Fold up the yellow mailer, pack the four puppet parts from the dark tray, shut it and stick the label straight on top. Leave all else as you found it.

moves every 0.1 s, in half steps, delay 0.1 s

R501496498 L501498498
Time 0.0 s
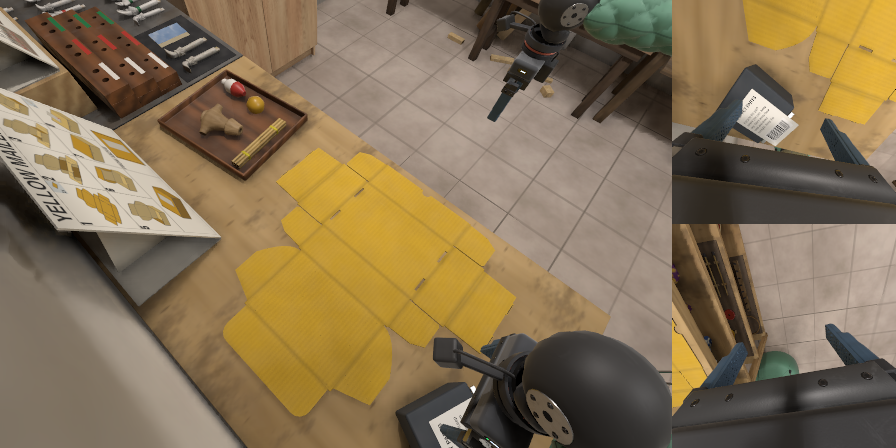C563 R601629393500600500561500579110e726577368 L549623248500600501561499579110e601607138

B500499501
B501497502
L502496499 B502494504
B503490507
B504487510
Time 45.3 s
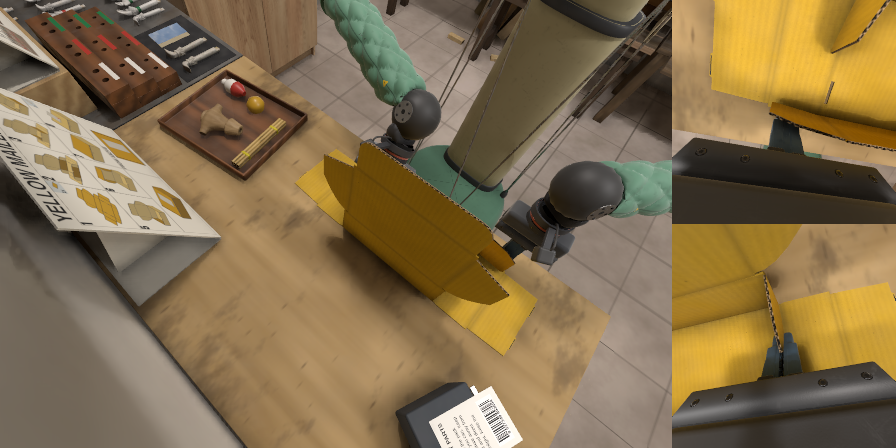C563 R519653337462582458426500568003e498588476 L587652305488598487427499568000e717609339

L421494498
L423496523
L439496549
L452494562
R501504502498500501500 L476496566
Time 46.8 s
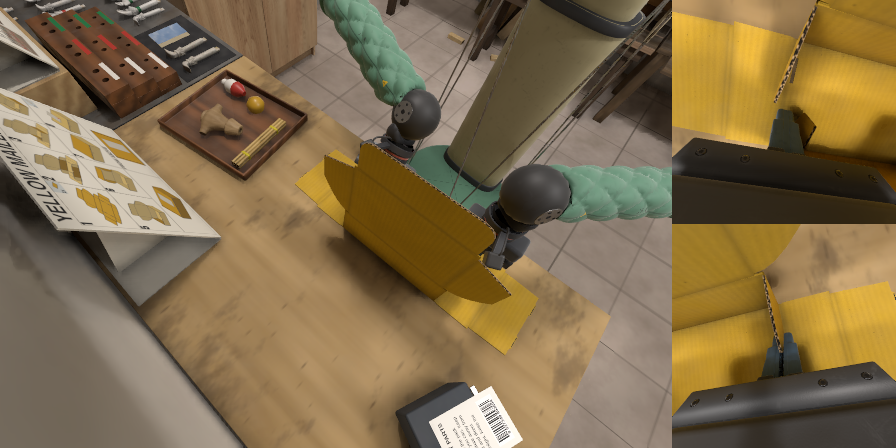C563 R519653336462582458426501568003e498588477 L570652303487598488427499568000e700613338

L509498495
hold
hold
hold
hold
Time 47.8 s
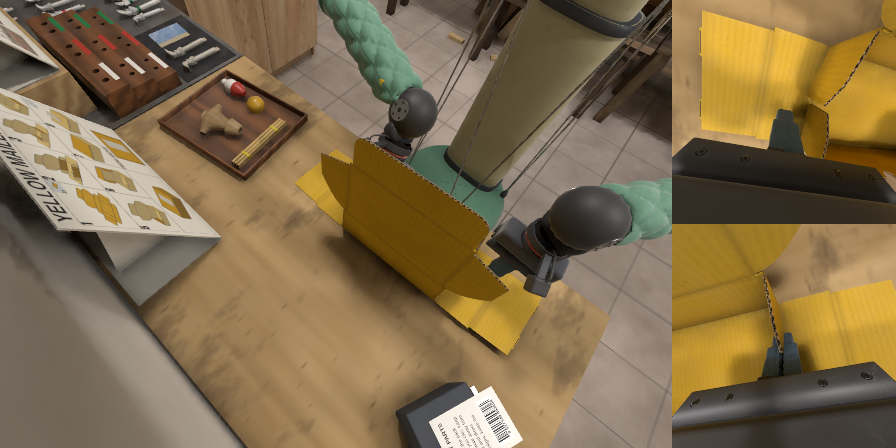C563 R519653337465582456427505568003e498588479 L580644295477597501428482567000e711609335

R499496504490500492500 L542438462528502521500
R499496502489500490500 L540438464528502521500
R499496502489500489500 L539438467528502521500
R499496504487500489500 L537438469528504521500
R499496504486500487500 L536440472528504521500
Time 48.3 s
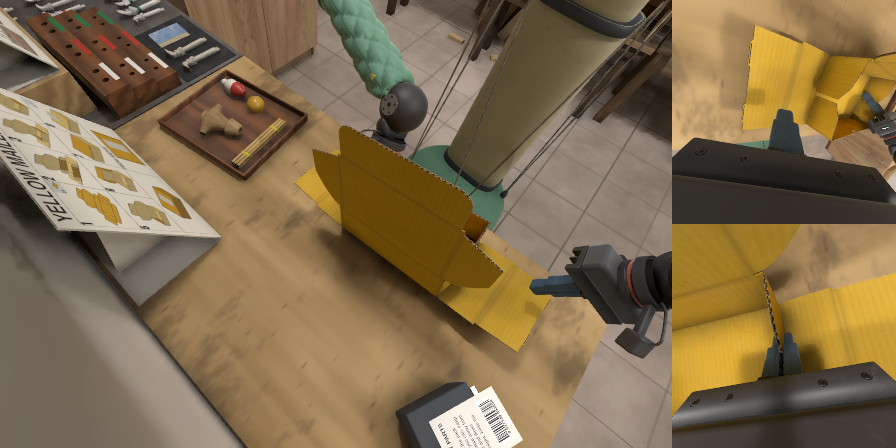C563 R518653337471581449428516567003e498589483 L590630285460588525435453560000e719605334

R501498504486500485500 L536440472528504521500
R499496502486500487500e496498518 L535444474528504521500
R499496502486500487500 L531458477528504521500
R499496502488498487500 L516488490525504524500
R499498504489498490500 L501516504523502525500
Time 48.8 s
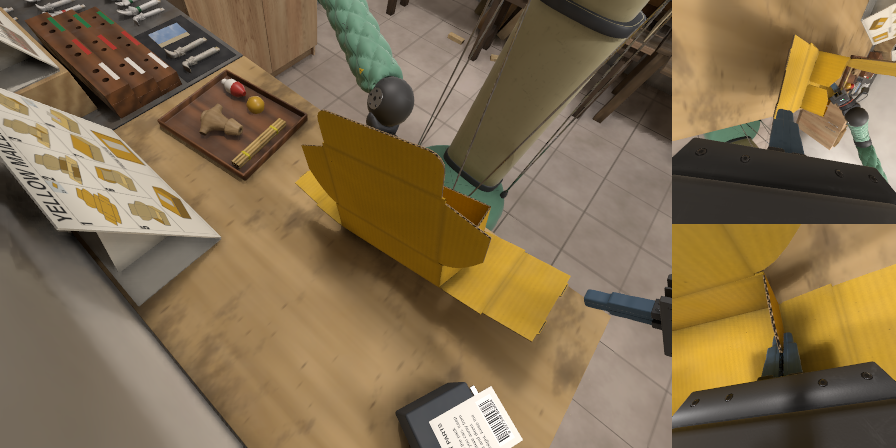C563 R518653337481578441431532565003e498589490 L599617277445569548449427546000e722604334

R499498504492500494500 L478532525514500515500
R501500502 L459534540503500505500
L451534548
L450530546500500500500
L454524543
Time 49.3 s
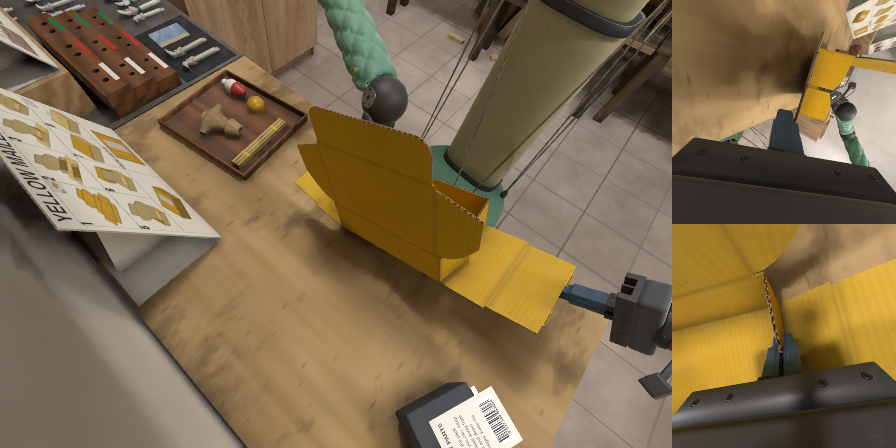C563 R517653338483577438432536564003e498589493 L589626286439558554457419539000e715611342

L455522541
L466516534e468516513
hold
hold
hold
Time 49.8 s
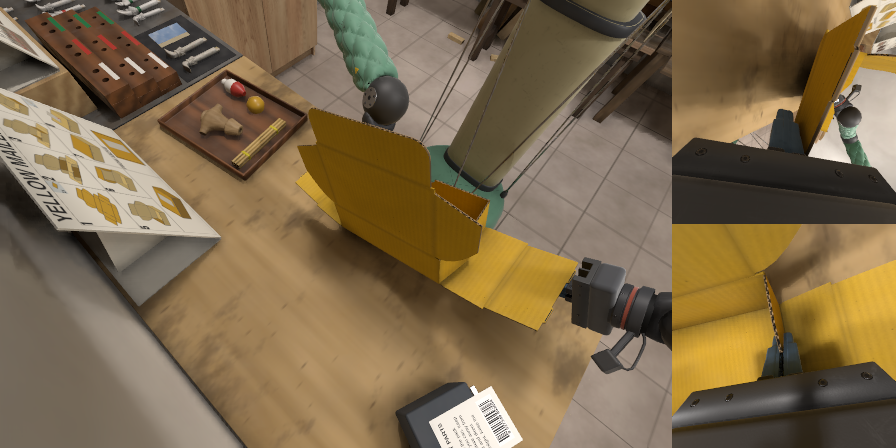C563 R518653337484577438432537564003e498590492 L583630292439558554457419539000e711614345

hold
hold
R501498502509500510500 L492490510498500499500
R500498500518500522500 L482486517497500495516
R502498499524500529500 L484506517494500493500
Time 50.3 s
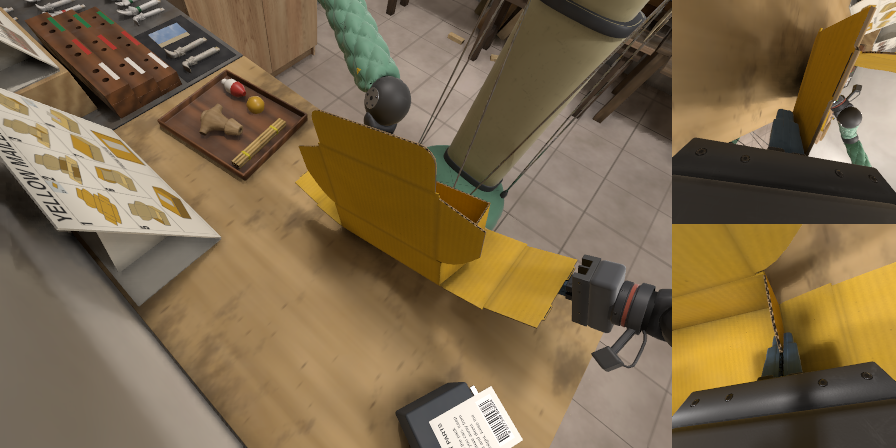C563 R518653337480579441430531565003e498589491 L582629293440559553456419540000e711614345

R504500501526500528500e499494436 L491530513494500493540
R504506501526500528500 L489540513494500493531
R501508502521500523500 L482534517492500492519
R501508502514500515500 L476518525491500490500
L471502531491500490505
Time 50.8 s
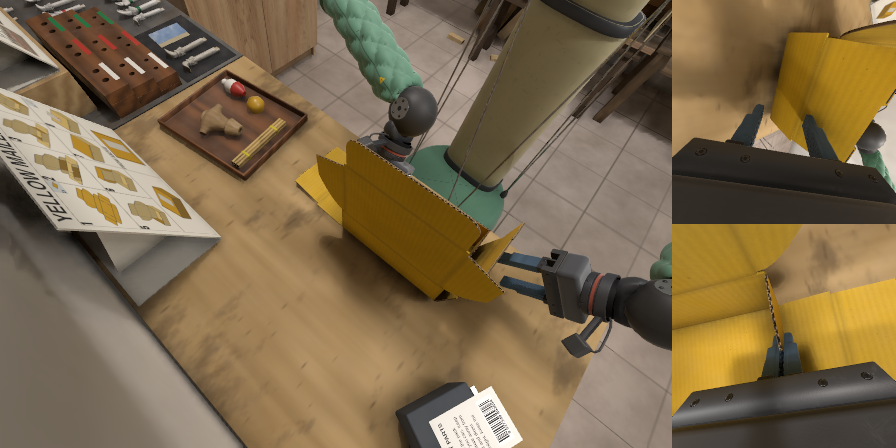C563 R519652337462582457426502568003e498588478 L577637297445568549450426546055e709614344

L468498527490498492500
L469502525488496493500
L471508522485496492500
L471512522485496492500
L469514523485496492500
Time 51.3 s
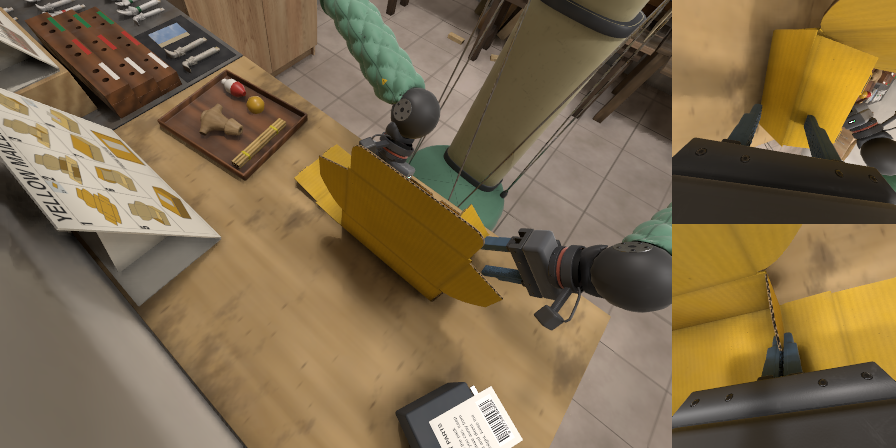C563 R518652337461582458427500568003e498588477 L569639303450577539443437552060e705615344

R502508501500500500500 L472514520483494490493e472510505
L480516510476492488500
L488518501471492485489
L494516493467492486500
L494518493465492486493
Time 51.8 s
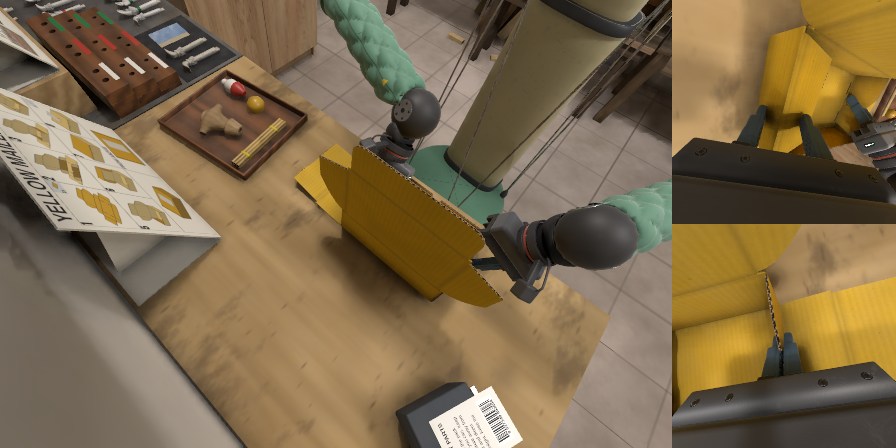C563 R518652337461582458427500568003e498588477 L565643305457588520434454560047e702616344

L495520491465492486500
L494522491466494490493
L493524489464496491500
L493524488464496491496
L495524483464496489500
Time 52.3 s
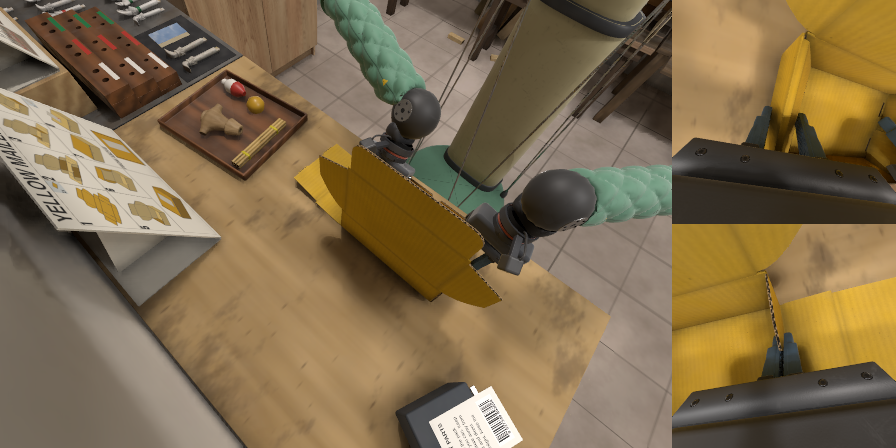C563 R518652337461582458427500568003e498588477 L563648302466593488427482566031e702616343

L495524483466498490486
L501510487480500495500
L508508490493500496490
L510508489497498497490
L510506489497498497490
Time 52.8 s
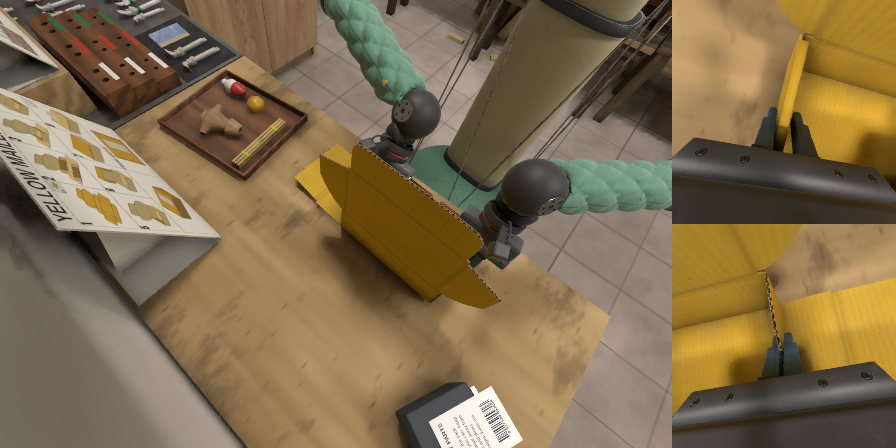C563 R518652337461582459427500569003e499588476 L563650299471591471426498568019e701616343

L506506492497498497491
L505504495497498497493
L502504499499498498495
L502504499499498498495
L502504499499498498495
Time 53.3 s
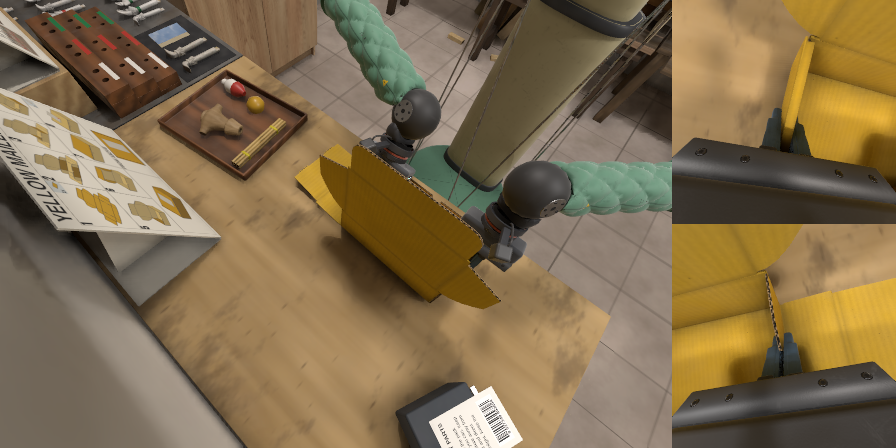C563 R518652337461582459427500569003e499588476 L563650298471591470427499568009e701616343

hold
L502504499500496500508
hold
L501504498498496501500
L498508494491498506500
L493512489485498512500
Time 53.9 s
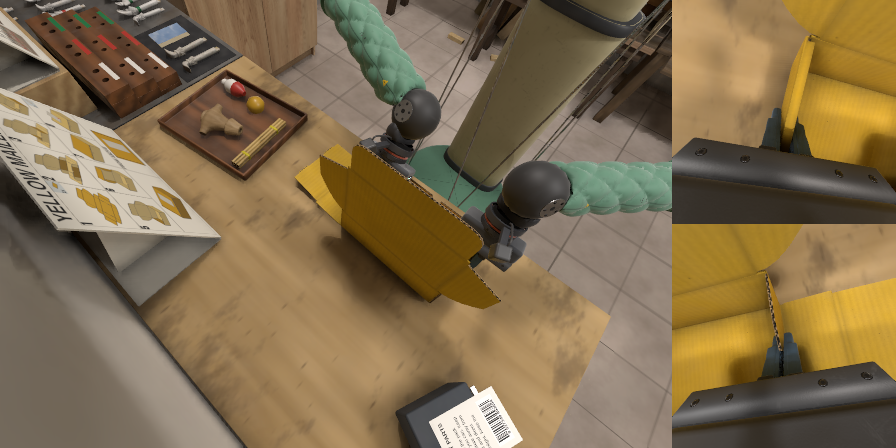C563 R518652337461582459427500569003e499588476 L563651298470590469427499568010e702616343

L495514489487496512500
L495516491490496509500
L498518492491498505500
L498520492493498504500
L498520492
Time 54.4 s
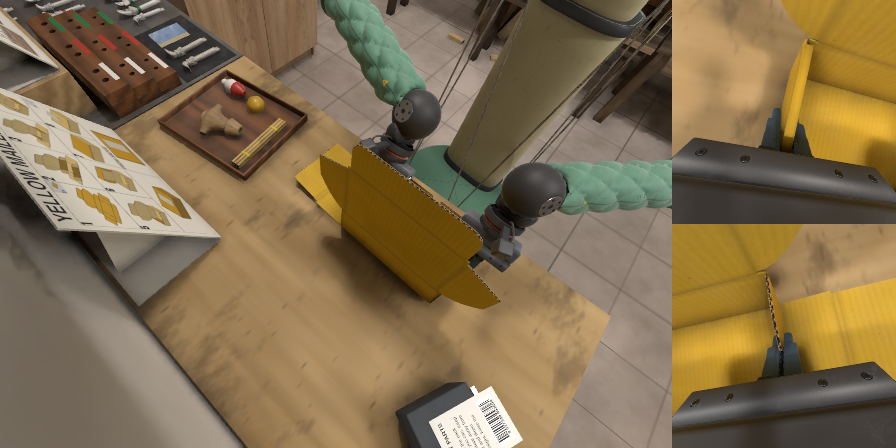C563 R518653337461582459427500569003e499588476 L562652297463585462427499568010e704616345

hold
hold
hold
L498508494496496501500
L499498496498496501500
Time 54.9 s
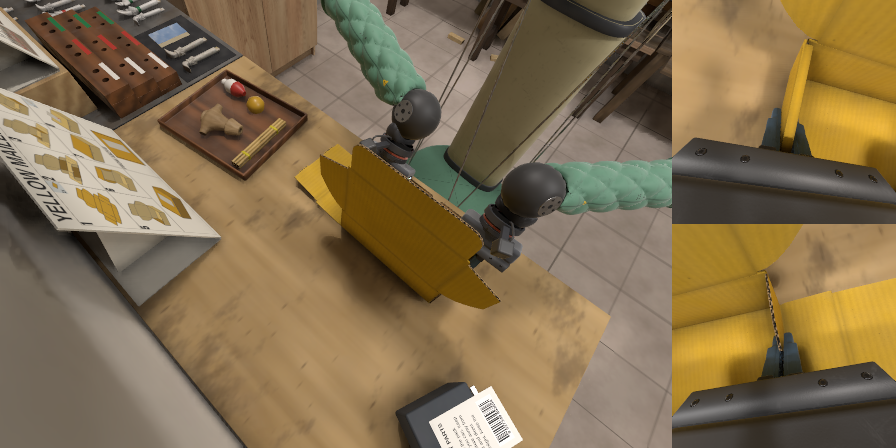C563 R518653337461582459427500569003e499588476 L562652297463585462427499568010e704616345

L499496498
R502506501
hold
hold
R502506501498498501540 L501498498496496501490
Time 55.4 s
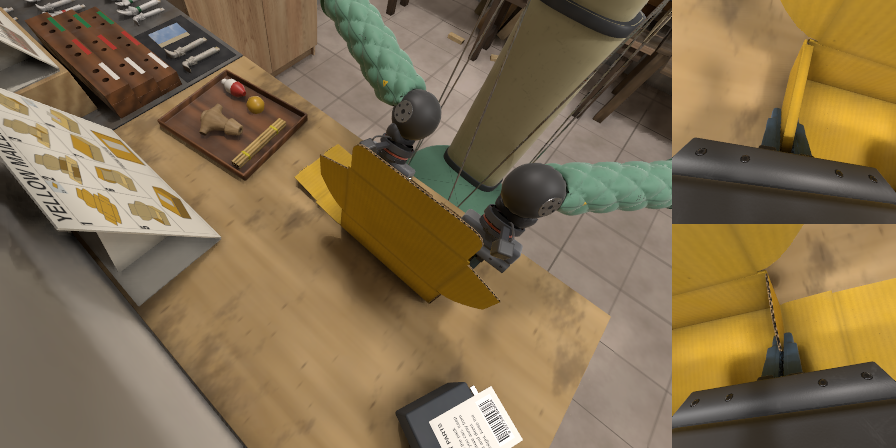C563 R518653337461582459427500569003e499589476 L562652297463585462427499568010e705616345

R502506501498498501540
R502506501500498500540
R501504502498498501525 L499498498
hold
L499498498498496501500
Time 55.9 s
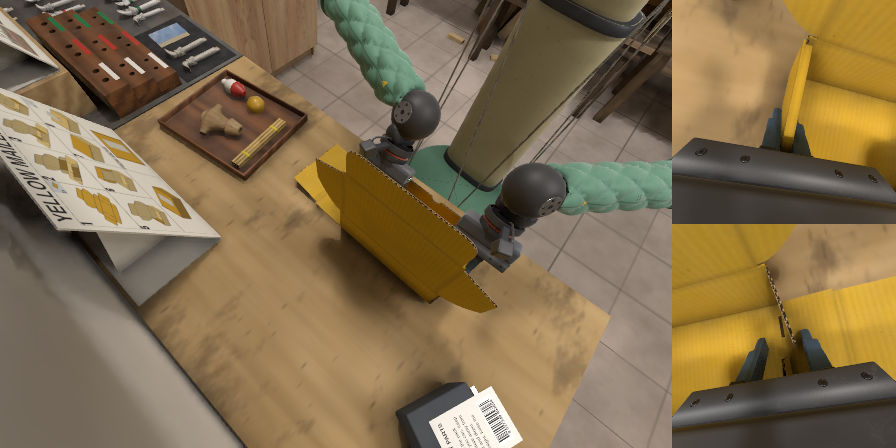C563 R519653336462583458427500568046e499588477 L562652297464585462427499568009e705616345

hold
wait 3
R502480522498498501500
R505454540502498499500e476478527
R505428540508498492500e467464515
R504416532516498483460e465458501
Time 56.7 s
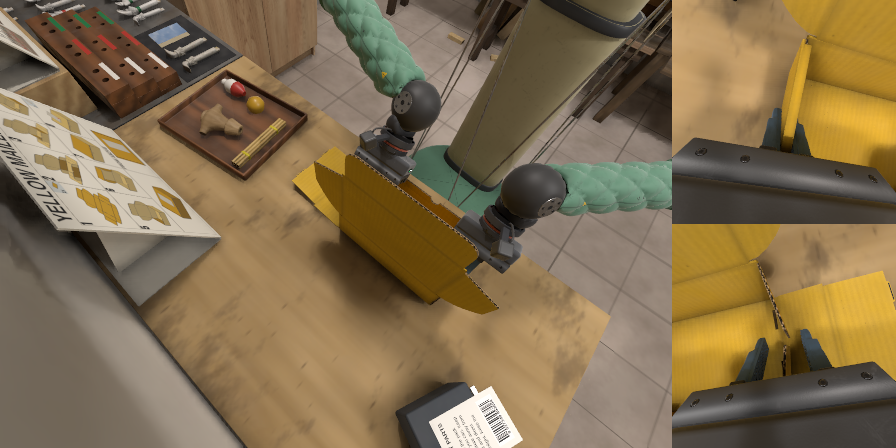C563 R519647342463584460426500567046e494584481 L562652296464585461426500567009e704616346

R496428530516496475460 L502498501501500504500
R484452531512496468460 L502496501502500506500
R472476534505496465479 L502496501503500505500
R466488536501496465500 L502496501504500507500
R464492536498494463500 L501494502506500509500
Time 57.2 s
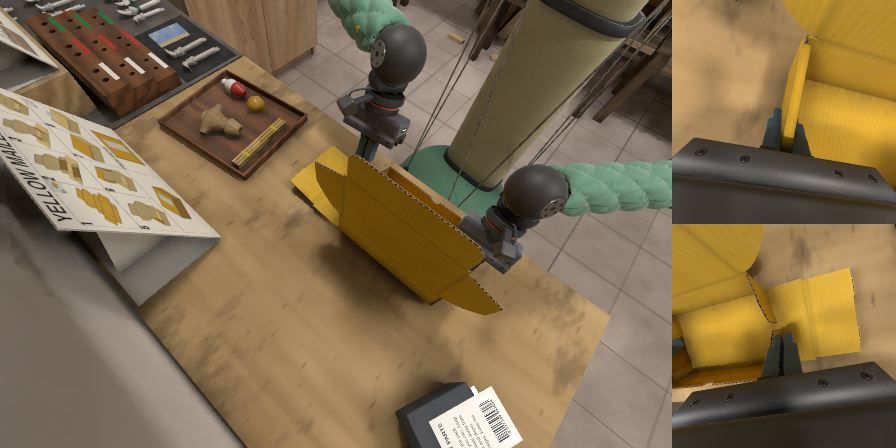C563 R515634350489594467425514565000e487576491 L562652296462585463426496567009e706616346

R466490534498494463500 L501494502506500509500
R464488535497496464500 L502494501506500509500
R464484535495496464500e487480545 L502494501506500509500
R464474535491494465500 L502494501509500510500
R462462535489494466500 L502496499509500512500
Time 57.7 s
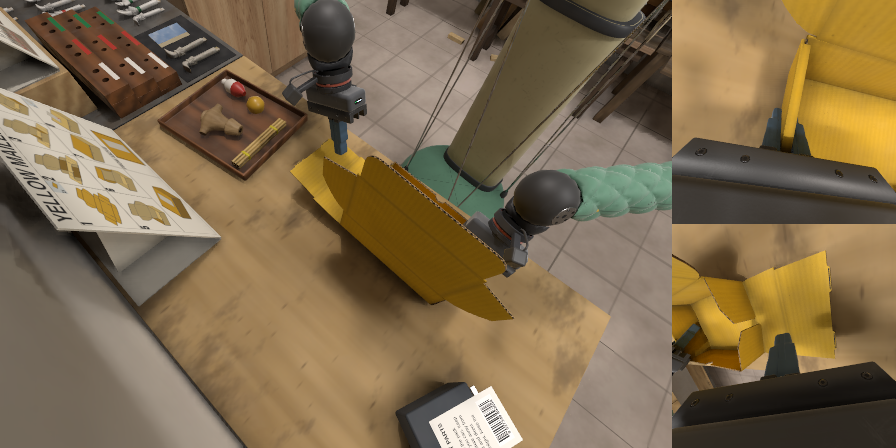C563 R507632358519592465431538561000e484572503 L562651296456584467426487566009e708616347

R464450535485494467500 L504496499512500513500
R465444532483494469500 L504496501512500513500
R469446531481496468500 L504498499512500513500
R476458527479496468500 L504498499512500513500
R486488518478496471500 L504498499510500514500
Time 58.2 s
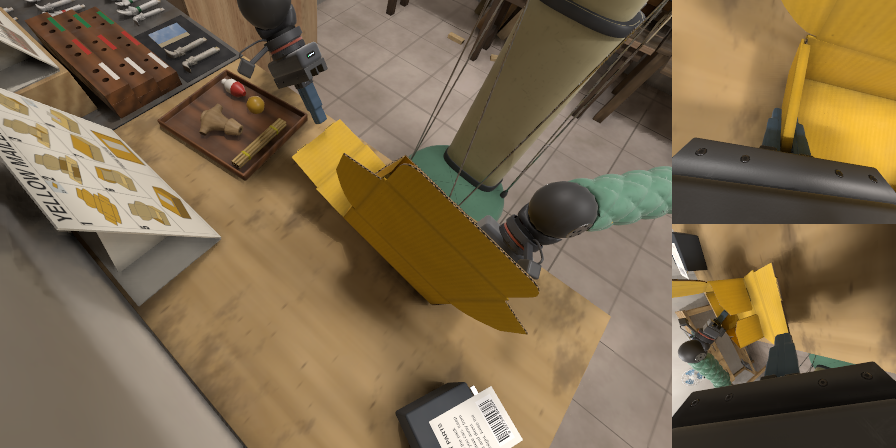C563 R497619367547576455443565551000e484568517 L563651296447581476429472564009e712615348

R502516501479498475500 L503496497509500512500
R527534478487500483500 L502498499
R545538461
R556536454
R553532457e512526453
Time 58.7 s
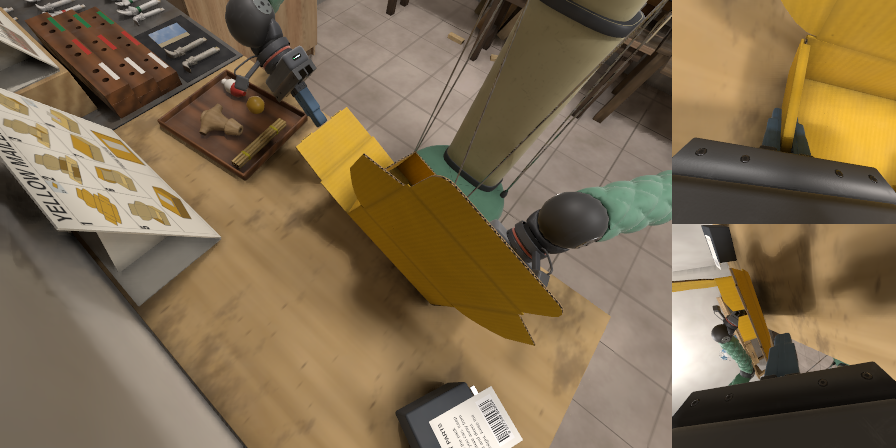C563 R501625364561558446457581539000e491579516 L563651295441578481431463562009e714615348

R549526460e511522456
R545518465e511520458
R526508481e507514473
Re502506485
R502498501
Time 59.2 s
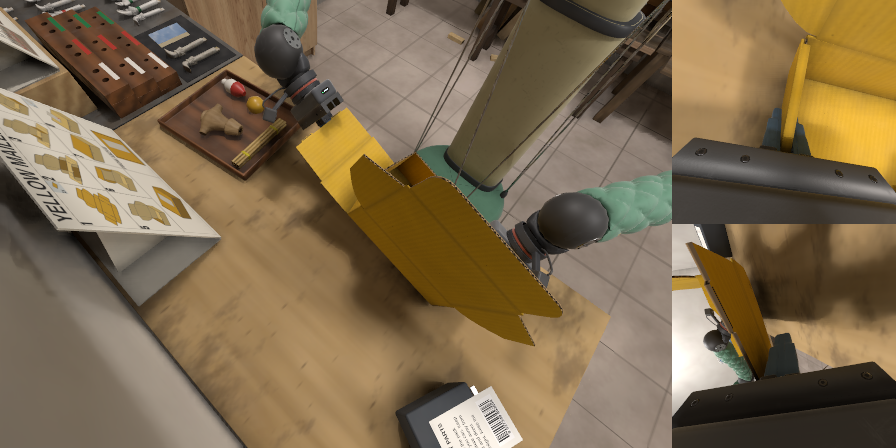C563 R511630355560559446456581539000e493582509 L563651295441578481431463562009e714615349

hold
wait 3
R502496499
hold
R502498501
hold
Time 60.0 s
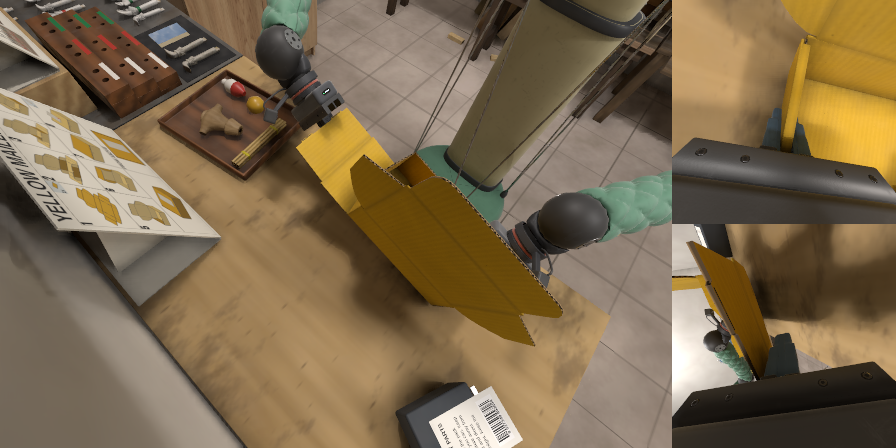C563 R511630355560559446456581539000e493582509 L563651295441578481431463562009e714615349

hold
R511490493501500502500 L501498504491500490500
R519486487503500503516 L499500504480500478500
R517504487503500505500 L497500505474500474500
R511528493506500507540 L497498505474500472500
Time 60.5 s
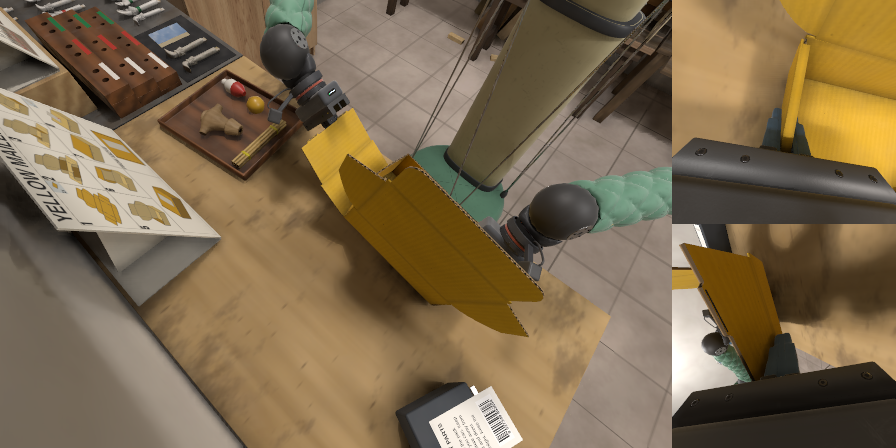C563 R513630353559561447455579541000e493582507 L563651296450582472428478565009e710616348

R512540491508500508540 L497500505476500473500
R517536487509500510535 L499504504482500478500
R526518481507500511500 L499502504486500487500
R531502475507500511505 L501500502493500496500
R530498473507502511500e493494456
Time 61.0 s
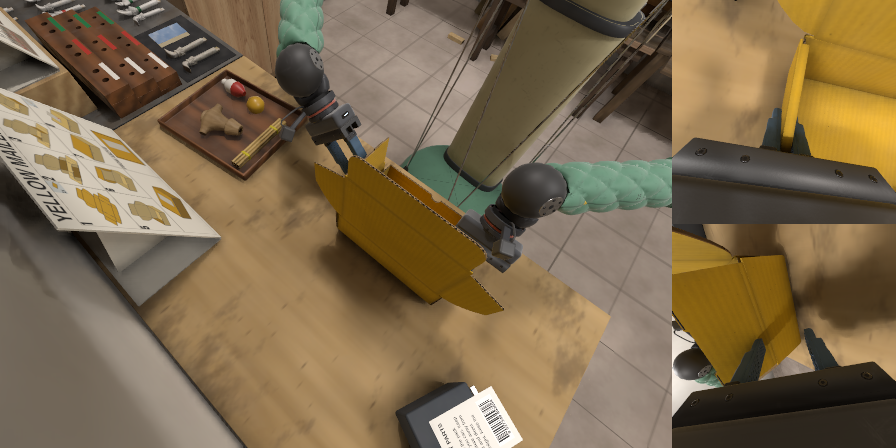C563 R518638348553570452448572546060e493583500 L562652297464585461426499567009e705617347

R530504473507504512500
R526508472506504515500
R528510472506504515500
R527512470506504515500
R524516473509506518493
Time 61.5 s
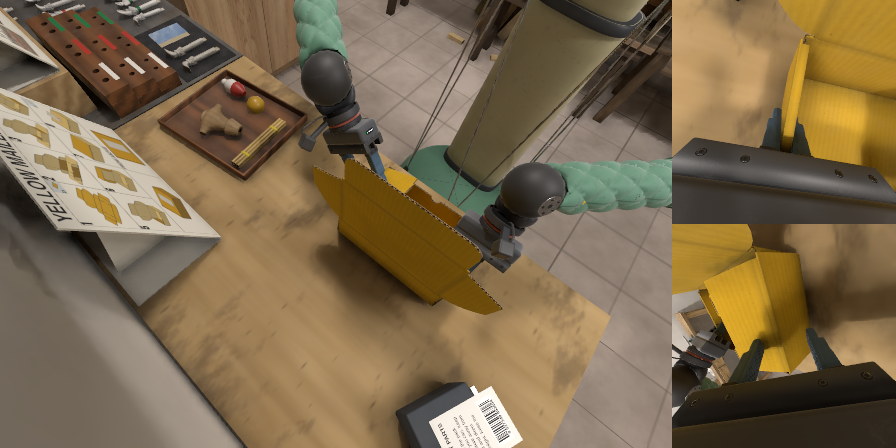C563 R524639342544578455442563552060e492582493 L562652296465585461426500567009e704617346

R512518482511506526500
R502520491513506532493
R497518495511508534500
R495520495509508535492
R492522494507508535500
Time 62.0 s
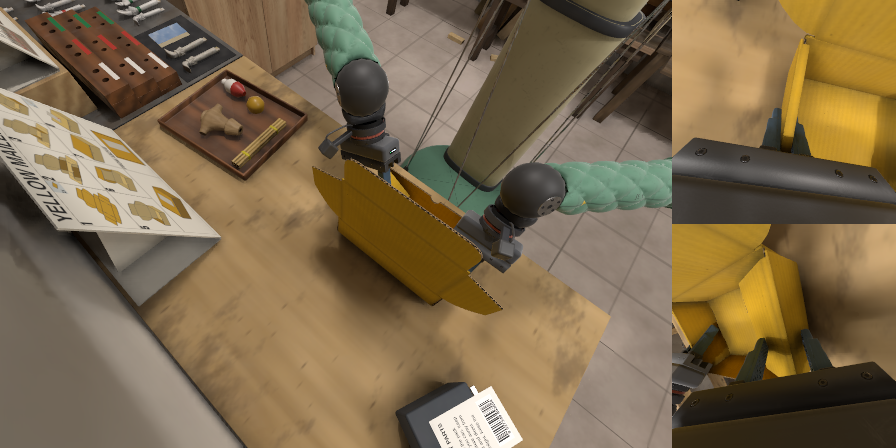C563 R525644338518591462432540561041e492581483 L562652296465585461425500566009e704617346

R492522492505506536493
R490524492503506536500
R490524492503504536496
R486526495505502536500e510502458
R484524496507502533490
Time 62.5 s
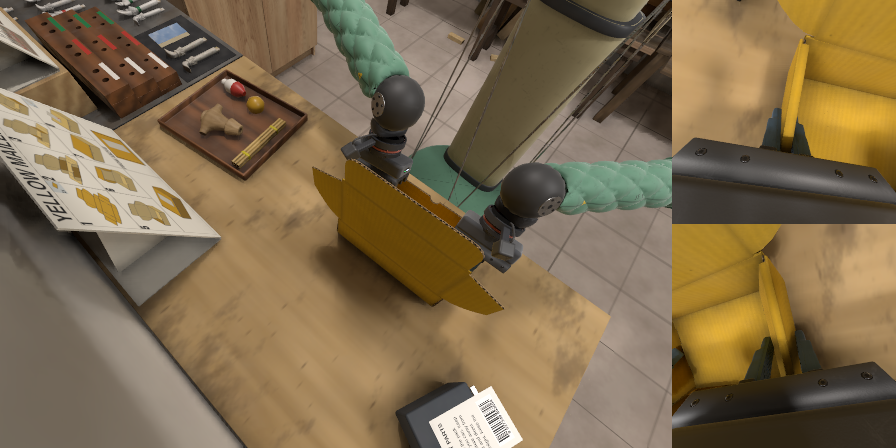C563 R522650336482593468425508566031e494582472 L562652296465585460425500566009e704617347

R484516500503502520485 L499500504
R488510503500500506490 L497500505499504502500
R489510505501502502490 L498500507
R489508505502502501490
R491508505502502501491
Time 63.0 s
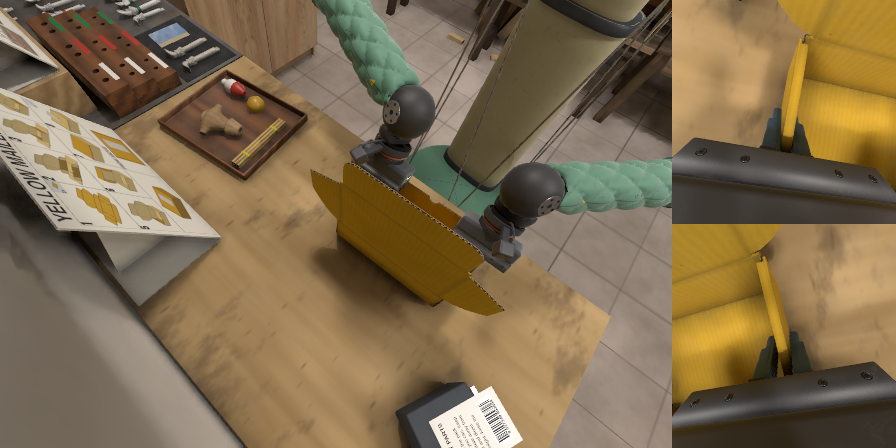C563 R520651336474591469425502567016e494581471 L562652296465585460425500566009e703617347

R494508502501502502493
R498506501501502502495
R498506501501502502495
R498506501500502500495
hold
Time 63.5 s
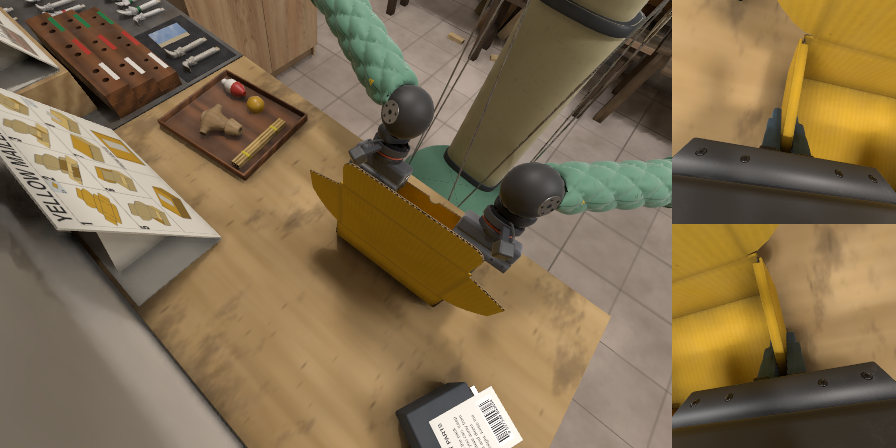C563 R519651336474591469425501566009e493581471 L562652296465585460425500566009e704617347

R498506501500504500509
hold
R498508501498504501500
R495510497491502506500
R492512494485502514500
R492514494487502514500
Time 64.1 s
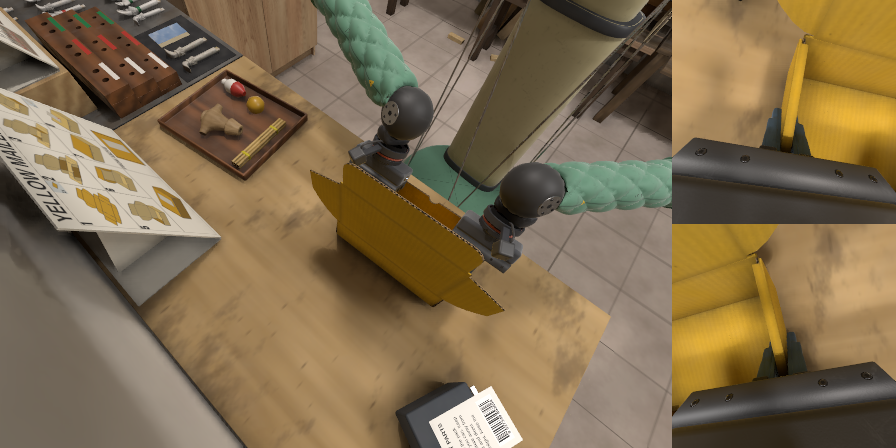C563 R518652335470589466425501566011e494583472 L562652296465585460425500566009e704617347

R495514495490502509500
R495516495493502506500
R493520498495502505500
R493522498
R495522497497502505500
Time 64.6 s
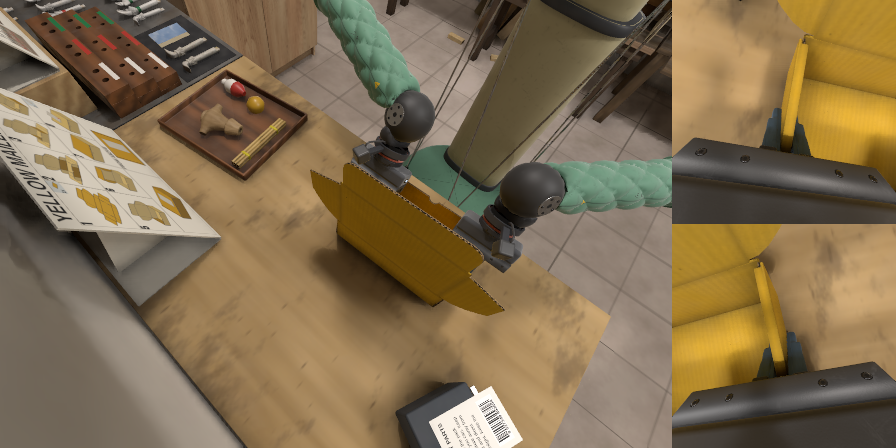C563 R517653334466585460425501566010e495584473 L562652296466585460425500566009e703617347

hold
R495518497e506504492
R496508499499502502500
R496498501
R498496501
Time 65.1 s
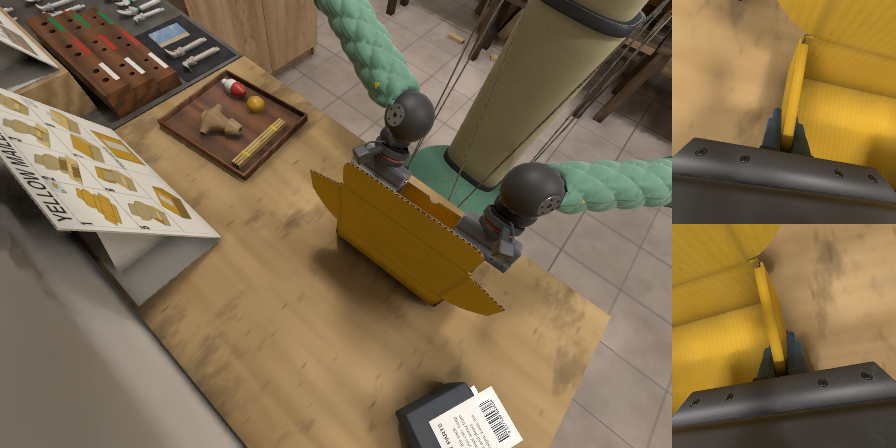C563 R517653334466585461425501566010e495583473 L562652296466585460425500566009e703617347

R498496501499502502500
hold
hold
R499498502501502502520 L500500506499504502521
hold
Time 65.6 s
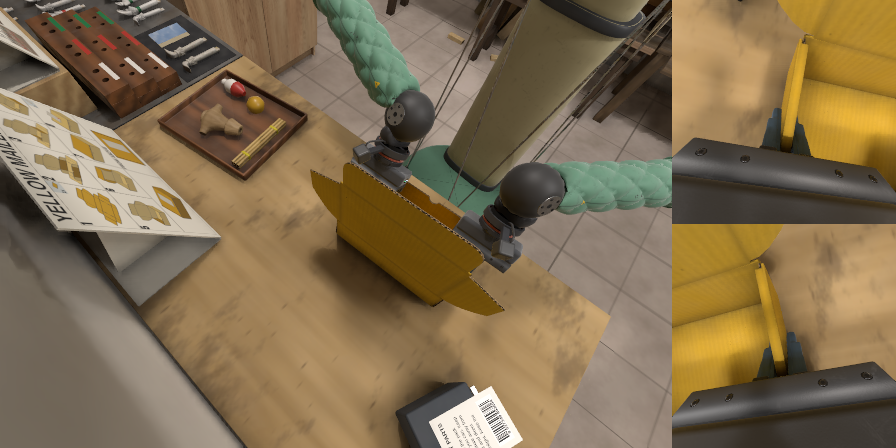C563 R517652334466585460425501566010e495583473 L562652296465585460425500566009e704617347

hold
hold
R499500502500502500500
hold
hold
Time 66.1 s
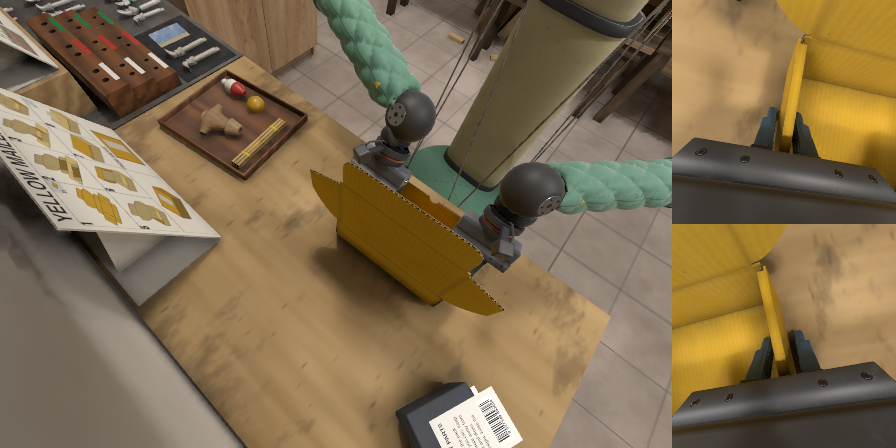C563 R517652334465585460425500567030e495583472 L562652296465585461425500566030e704617347

hold
R505486509503500497500 L504484507503502497500
R513462519510500491500 L509456512512502491500e484492471
R521436525515500486500 L517428518515500488500e478488463
R522416529517500485500 L524410527519500487500
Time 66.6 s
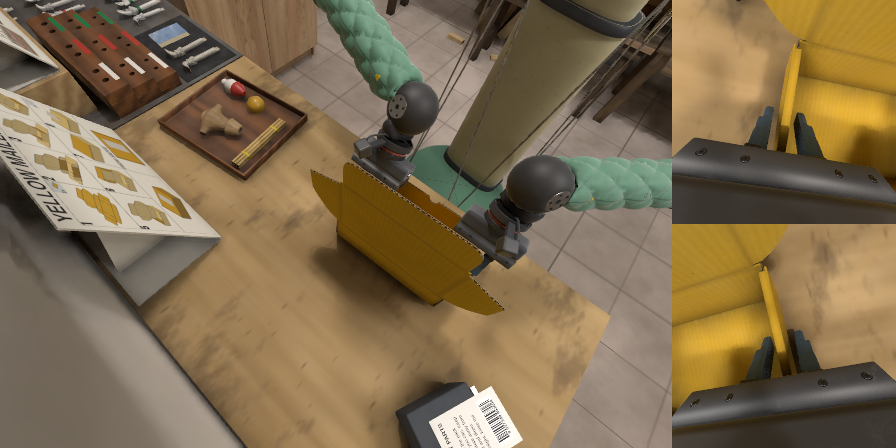C563 R520645337471590467426501567030e492580473 L564643298470589467426499567030e703615342

R506416538520500482511e470460498 L525412522523502492504
R478430549523498479500e463452510 L518424504528504503500
R448450555525494479500e463452524 L510442489532504512500
R429470560525494479500e467458532 L504456482531504516500
R417480561523494479500e468460535 L503462479532504518500
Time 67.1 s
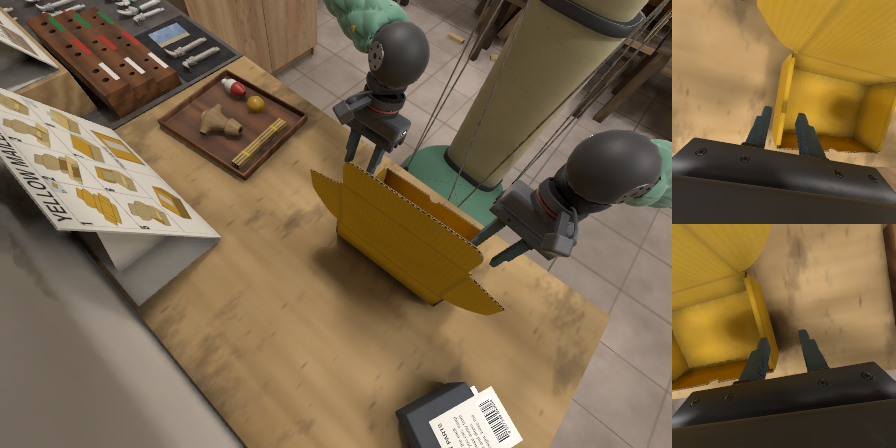C563 R512629350488598486424500565041e483569479 L568626298465593492429479567034e702613338

R414484558520494482500e474464534 L502464477530506519500
R416486556515496488500e478466533 L502462477530506521500
R413488554512496491500 L504460476530504521500
R413492554509496494500 L506462478532504518500
R414496552505496497500 L505462480530504519500
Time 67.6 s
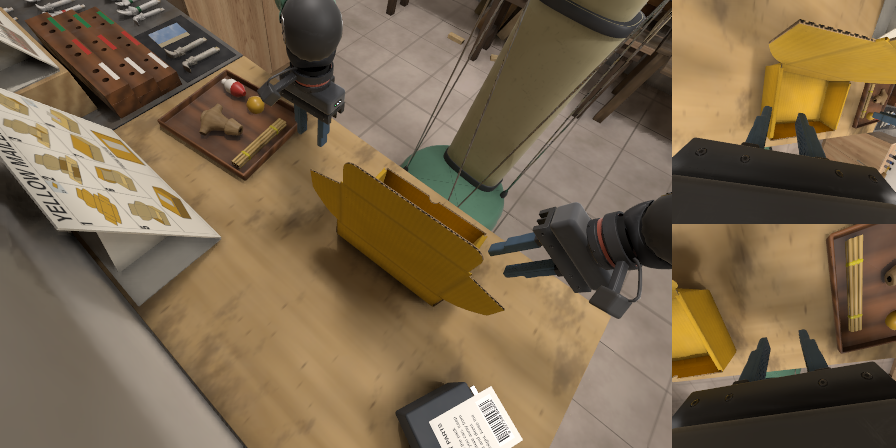C563 R488626365500600499421501561041e477559491 L569616291449583521439447559034e702612337

R412498550502496499500 L503462481530504519500
R413498548500496500500 L503462481531502516500
R410498549500496500500e490478532 L502464483534500512500
R412498548e489476530 L500470485536496505500
R432496539501498502500 L496476486535494501500
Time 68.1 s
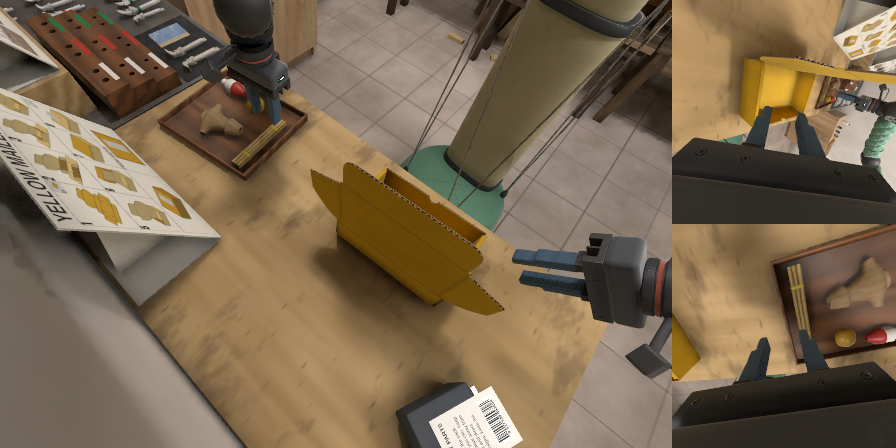C563 R463627378501600500419501558041e474553503 L569607286439566545447424538034e695613336

R470496518 L492478492534492497500
R493496506 L490480494533490491500e450500493
L491484496532490489500
L489486499532490487500e472490479
L489486499534490487500e492480463
